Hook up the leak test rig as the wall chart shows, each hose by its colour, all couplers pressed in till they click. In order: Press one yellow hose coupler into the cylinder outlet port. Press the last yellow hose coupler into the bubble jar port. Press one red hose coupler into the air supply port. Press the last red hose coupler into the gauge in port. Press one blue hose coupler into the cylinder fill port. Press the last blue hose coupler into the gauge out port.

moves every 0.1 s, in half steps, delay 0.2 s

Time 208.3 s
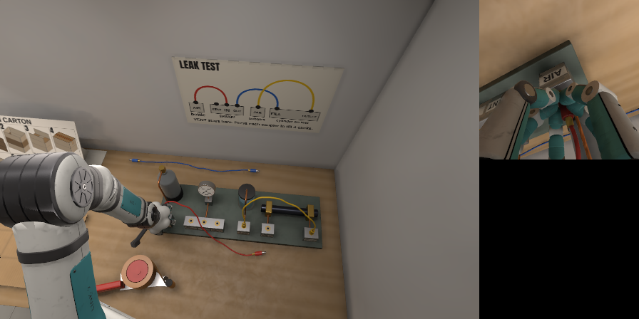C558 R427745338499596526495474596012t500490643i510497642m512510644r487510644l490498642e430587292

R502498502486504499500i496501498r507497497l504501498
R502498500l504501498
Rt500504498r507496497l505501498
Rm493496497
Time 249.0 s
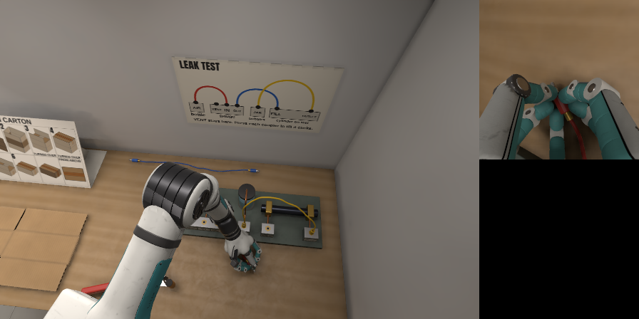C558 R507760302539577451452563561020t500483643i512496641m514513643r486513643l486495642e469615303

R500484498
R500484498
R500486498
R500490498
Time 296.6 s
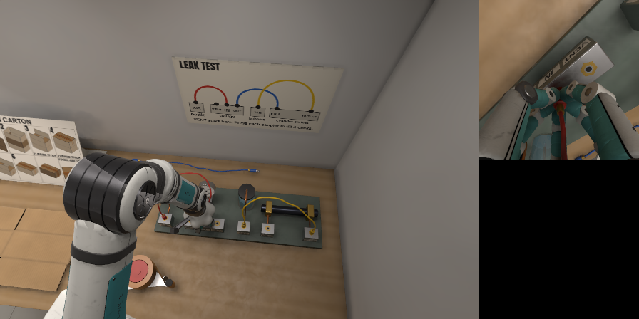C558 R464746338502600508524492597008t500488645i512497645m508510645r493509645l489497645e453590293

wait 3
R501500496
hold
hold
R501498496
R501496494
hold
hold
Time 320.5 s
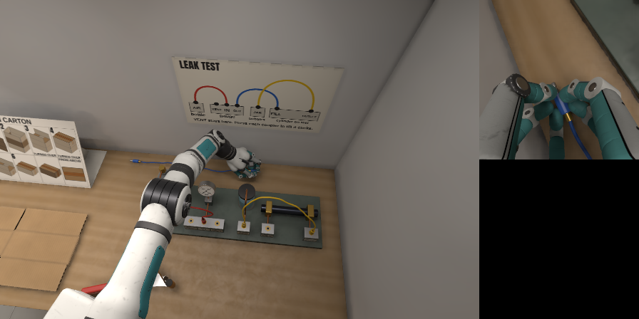C558 R513755396563578496423563505020t500483643i513495641m514512643r487512643l486495641e455651315

R500490498t500504499r510494495l505502498
R500490498
R501490496i497501498m491495495
R503492496
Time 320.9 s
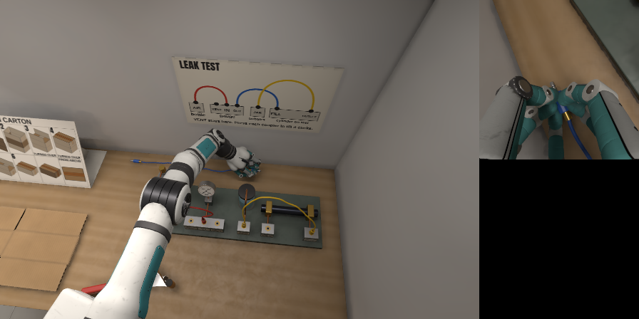C558 R513754396563578496423563505015t500487642i510497640m513510643r487510643l491497640e455649315

R503492496
R501492496
hold
hold
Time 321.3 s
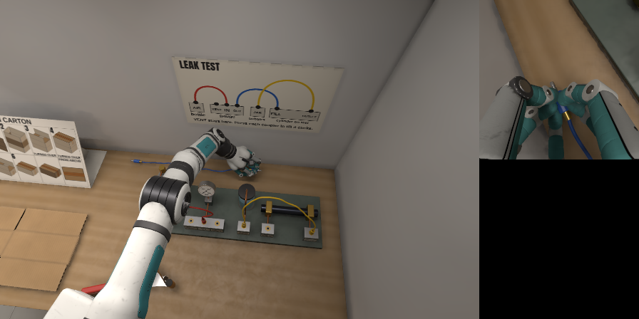C558 R513753396563578496423563505015t500487642i510497640m513510643r487510643l491497640e455648315

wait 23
R498488498500500498500
R496476497501498496500
R496464497499496494500
R497456495499496494500
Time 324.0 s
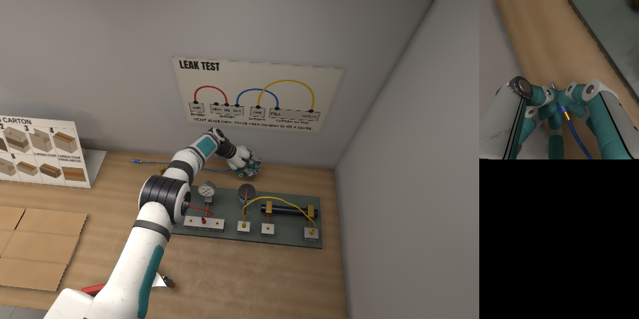C558 R513752396563577496423563505015t500487642i510497640m513510643r487510643l491497640e455647315

R497452495501496494500
R497452495502496492500
R495454493500496492500
R493454493500496492500
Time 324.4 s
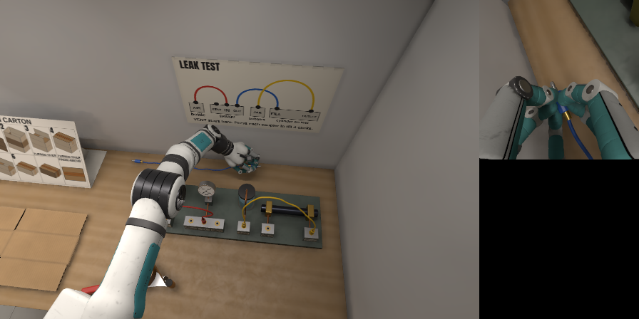C558 R512742396567574498426567503015t500487642i510497640m513510643r487510643l491497640e453636314

R495452495500496492500
R495452495500496492500
R495452495500496492500
R495452495500496492500
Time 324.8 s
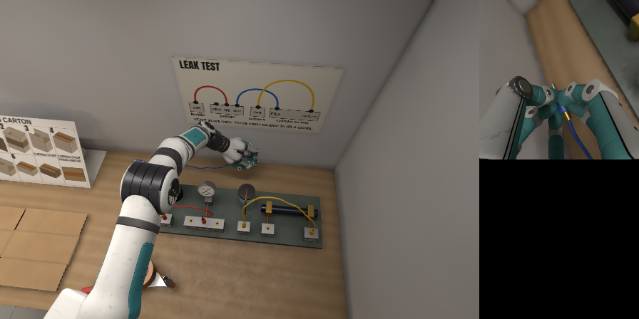C558 R511732395572569501431572500015t500487642i510497640m513510643r487510643l491497640e450627313

R495452495500496492500
R495452495499496494500
R495454495500494492500
R494454497502494490500
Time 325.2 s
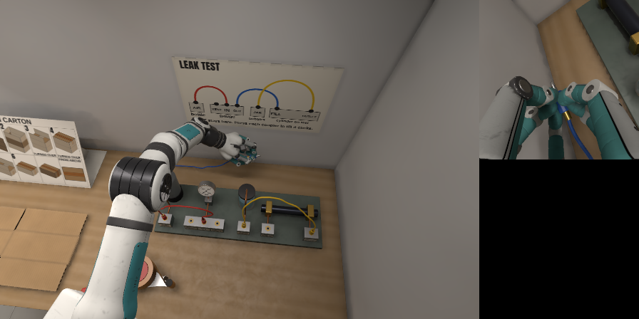C558 R510723395576565502435576498015t500487642i510497640m513510643r487510643l491497640e449622312

R493454496502496490500
R495454495502496490500
R495454493502494490500
R495452495502494490500
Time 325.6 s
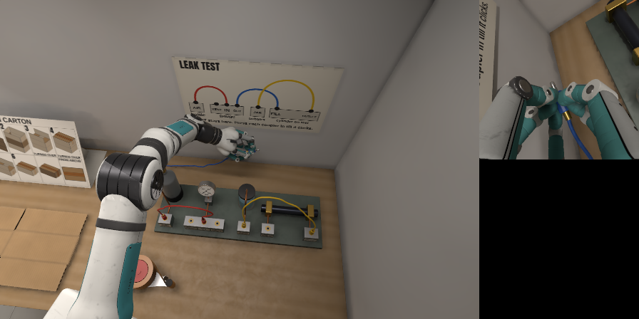C558 R508713395580560506440580496015t500487642i510497640m513510643r487510643l491497640e447614310

R494454497502494488500
R497456495500494488500
R497454493500496490500
R498452491502496490500
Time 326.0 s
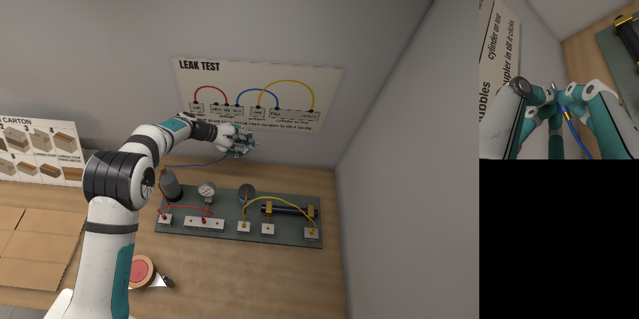C558 R507704394584554511447584495015t500487642i510497640m513510643r487510643l491497640e445608307

R495452493502494490500
R495452495502494490500
R494454497502494490500
R497456495502496490500
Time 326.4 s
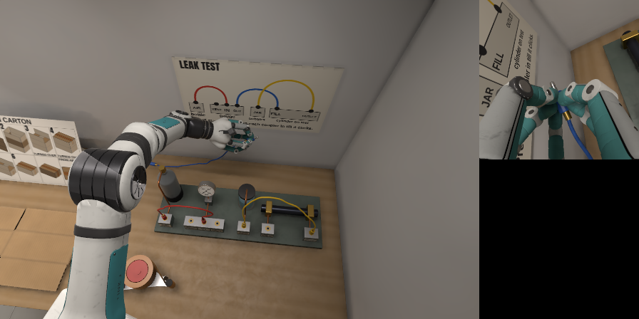C558 R506692394587546515454589493015t500487642i510497640m513510643r487510643l491497640e443601303

R497454495502496488500
R497454495500494490500
R497452495502494490500
R500454492504496491500
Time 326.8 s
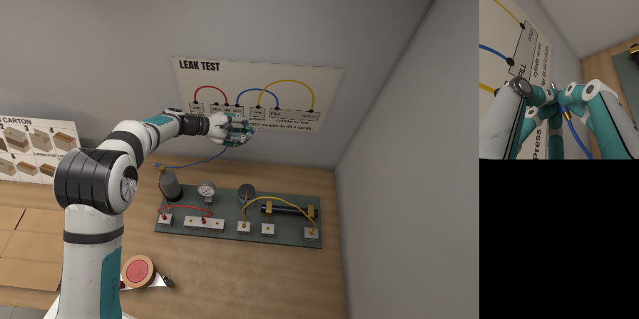C558 R505684393590540518461592493015t500487642i510497640m513510643r487510643l491497640e442597301

R499454494504496491500
R497454493502496490500
R497452493502496490500
R497452493504494491500
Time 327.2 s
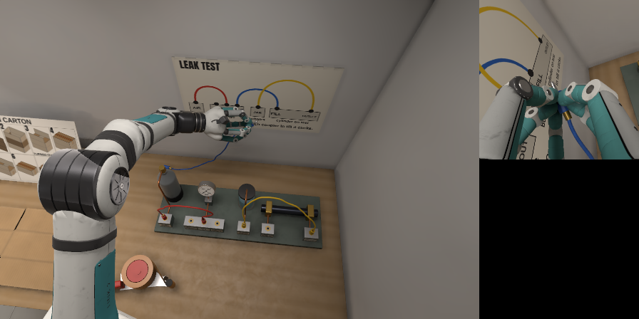C558 R504674393592533523468594493015t500487642i510497640m513510643r487510643l491497640e441592297

R499452496504494491500
R499452496502496490500
R497454495502496490500
R497454495504496491500
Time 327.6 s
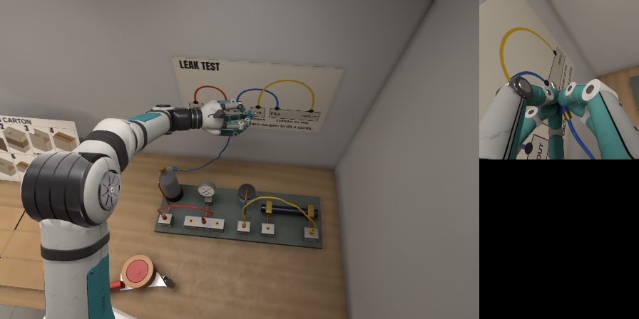C558 R504664392593526527475597494015t500487642i510497640m513510643r487510643l491497640e440588293

R497454493504496491500
R497452493504494491500
R497452493504494491500
R497454493502496490500
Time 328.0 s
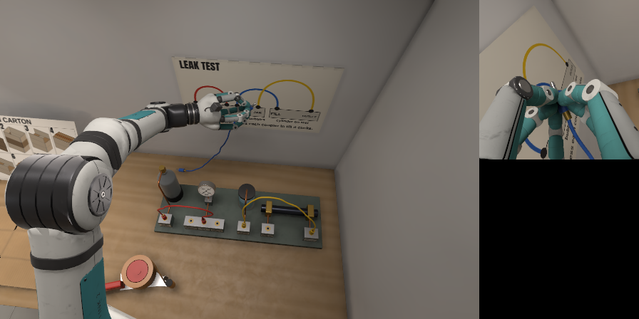C558 R503653392593518531483598495015t500487642i510497640m513510643r487510643l491497640e439583288

R497454493502496490500
R499454494504496493500
R499452494503498494500
R499454494503500496500
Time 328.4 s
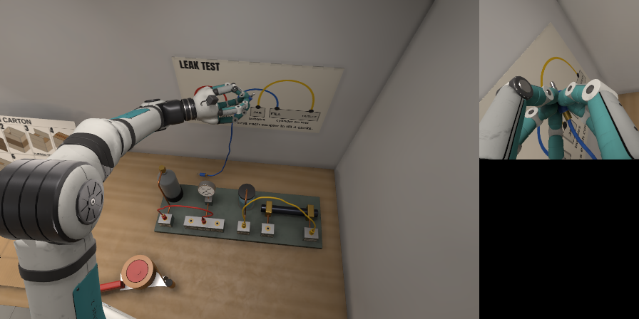C558 R502643391593511535490599496015t500487642i509497640m513510643r487510643l491497640e438579284

R499470494
R501488496500500498500
hold
hold
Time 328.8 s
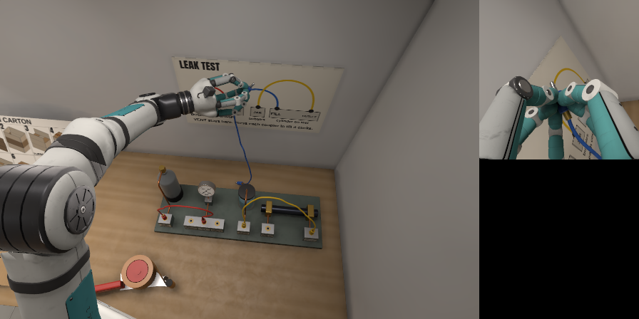C558 R501635391593508535492600498014t500487642i509496640m513510643r487510643l491497640e438577281

hold
R500480492500498498500
R500462490
R500452490503498496500
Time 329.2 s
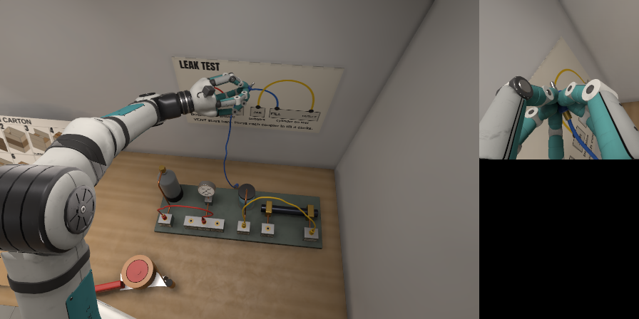C558 R501635391593507535493600497014t500487642i509496640m513510643r487510643l491497640e438577282

R500454490
R500454492503500496500
R500452492503498494500
R498452491501498494500
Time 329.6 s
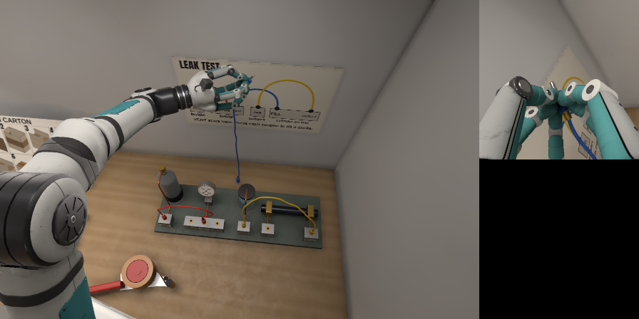C558 R501625389593505537495600498015t500487642i509496640m513510643r487510643l491497640e438574276

R498452489501498496500
R498452489503500496500
R498452489503500496500
R498452489
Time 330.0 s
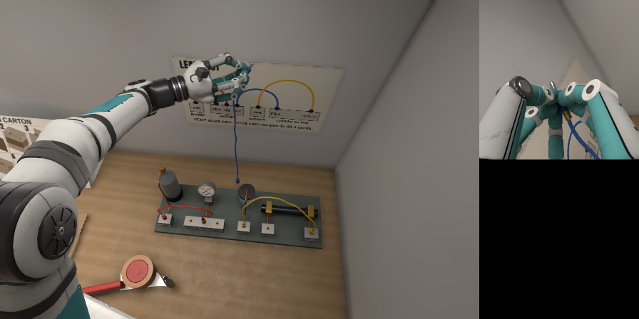C558 R500617389593501538499600499014t500487642i509496640m513510643r487510643l491497640e437572273

R498454487500500498500
R499454485501500496500
R499452485
R498452487502500498500
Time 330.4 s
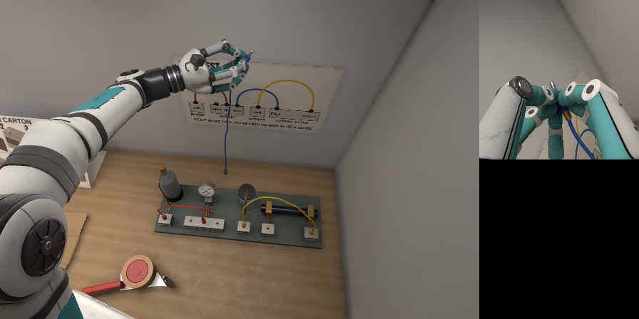C558 R499607387593499538501600500014t500487642i509496640m513510643r487510643l491497640e437569268

R498456487502500498500
R500464488
R500472490500500498500
R501484494
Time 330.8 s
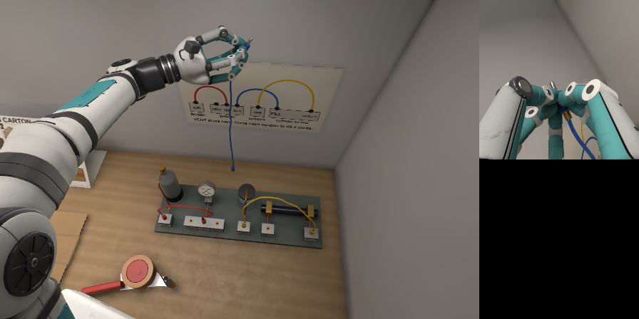C558 R499597385592497538503600501014t500487642i509496640m513510643r487510643l491497640e437567264

hold
hold
hold
hold
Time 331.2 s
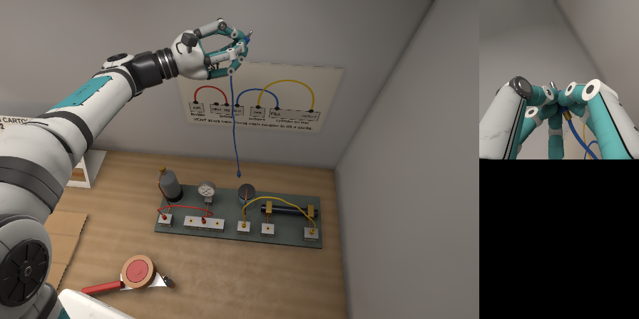C558 R498594384592496538504600501014t500487642i509496640m513510643r487510643l491497640e437566262

hold
R501498494
hold
hold
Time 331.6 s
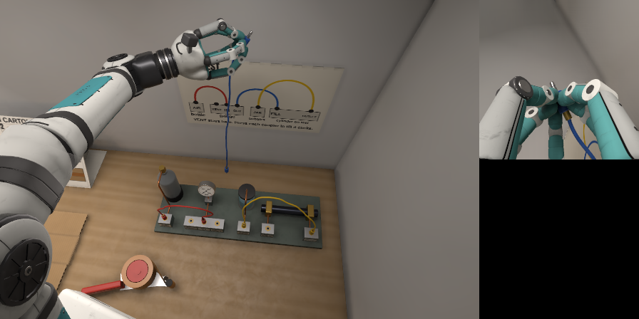C558 R498594384592496538504600501014t500487642i509496640m513510643r487510643l491497640e437566262

hold
hold
hold
hold
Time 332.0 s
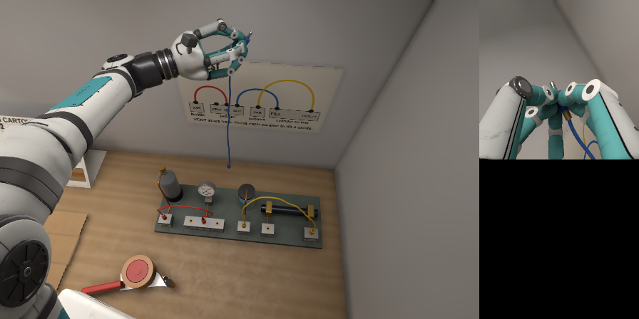C558 R498594384592496538504600501014t500487642i509496640m513510643r487510643l491497640e437566262

hold
hold
hold
hold
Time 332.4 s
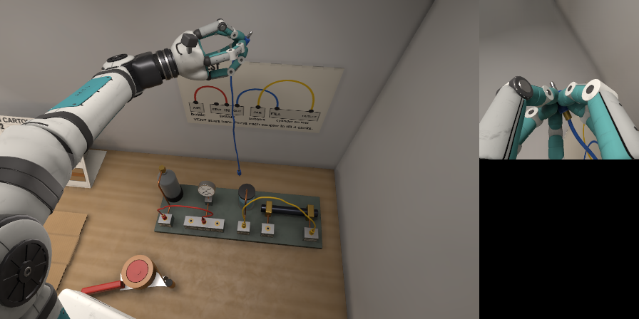C558 R498594384592496538504600501014t500487642i509496640m513510643r487510643l491497640e437566262

hold
hold
hold
hold
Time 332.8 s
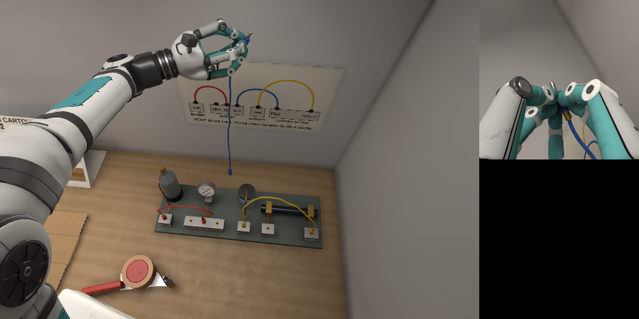C558 R498594384592496538504600501014t500487642i509496640m513510643r487510643l491497640e437566262

hold
hold
hold
hold
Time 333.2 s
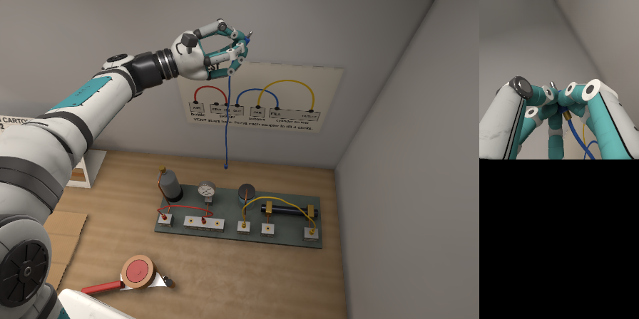C558 R498594384592496538504600501014t500487642i509496640m513510643r487510643l491497640e437566262

hold
hold
hold
hold
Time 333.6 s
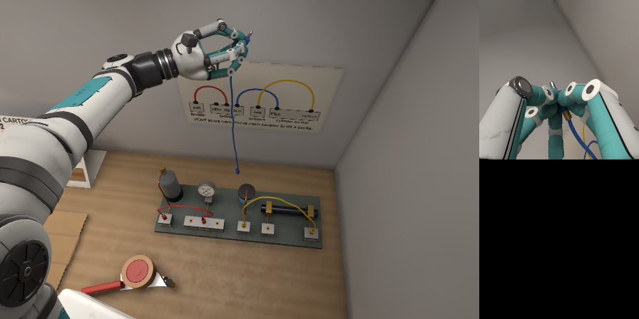C558 R498594384592496538504600501014t500487642i509496640m513510643r487510643l491497640e437566262

hold
hold
hold
hold
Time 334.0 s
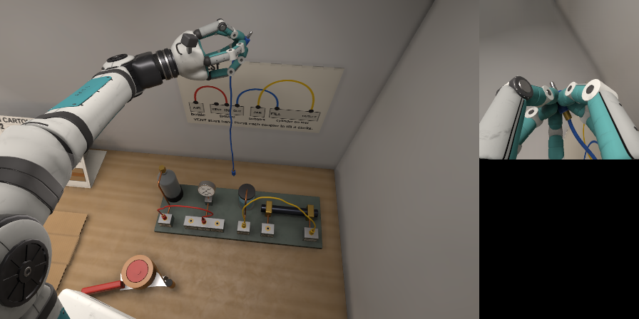C558 R498594384592496538504600501014t500487642i509496640m513510643r487510643l491497640e437566262

hold
hold
hold
hold
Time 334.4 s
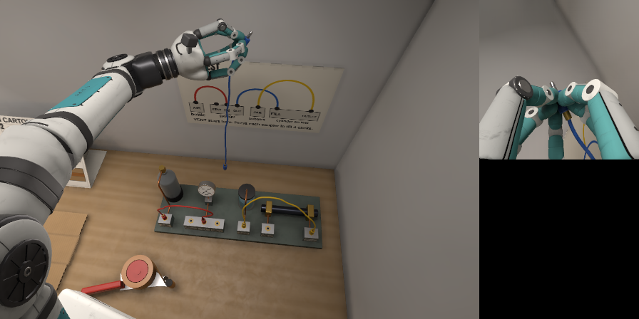C558 R498594384592496538504600501014t500487642i509497640m513510643r487510643l491497640e437566262

hold
hold
hold
hold
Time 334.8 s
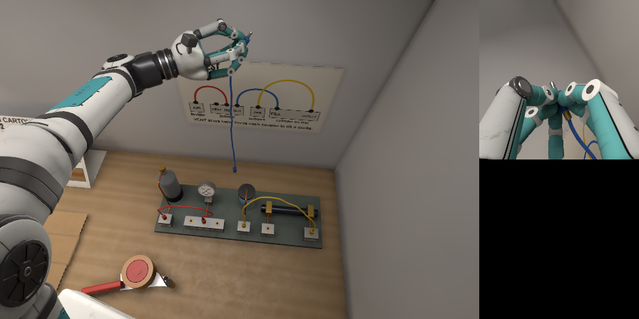C558 R498594384592496538504600501014t500487642i509496640m513510643r487510643l491497640e437566262

hold
hold
hold
hold
